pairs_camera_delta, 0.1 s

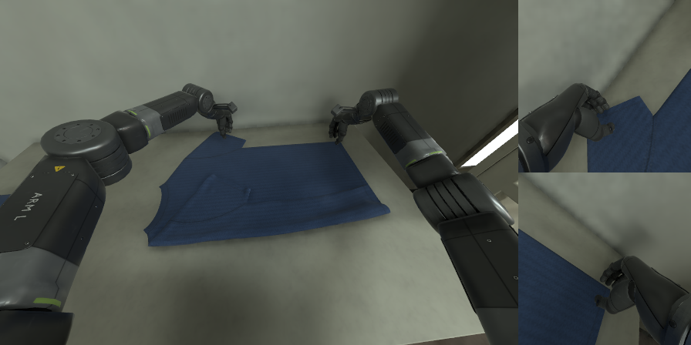R 304 -137 691, 1 67 74, -11 -73 67, 28, tips 15 26 124, 21 69 125, 4 69 125, -12 69 122, -28 71 109. L -138 -168 729, 2 66 75, -28 73 -63, 27, tips 15 -26 125, 21 -68 126, 4 -68 125, -12 -69 121, -27 -71 109. Base. Head 5 38. Camera 462, -1 -67 -74

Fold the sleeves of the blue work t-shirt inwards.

R: position x=+1 y=+8 z=+8 grip=+1 thumb thumb_x=+0 thumb_y=+0 thumb_z=+0 index index_x=+0 index_y=+0 index_z=+0 middle middle_x=+0 middle_y=+0 middle_z=+0 ring ring_x=+0 ring_y=-1 ring_z=+0 little little_x=+0 little_y=+0 little_z=+0 | L: position x=-3 y=+3 z=+9 rotation rx=+0.0 ry=+1.4 rz=+1.4 grip=+1 thumb thumb_x=+1 thumb_y=+0 thumb_z=+0 index index_x=+0 index_y=+0 index_z=+0 middle middle_x=+0 middle_y=+0 middle_z=+0 ring ring_x=+0 ring_y=+0 ring_z=+0 little little_x=+0 little_y=+0 little_z=+0 | base forward=+0 left=+0 turn_left=+0.0
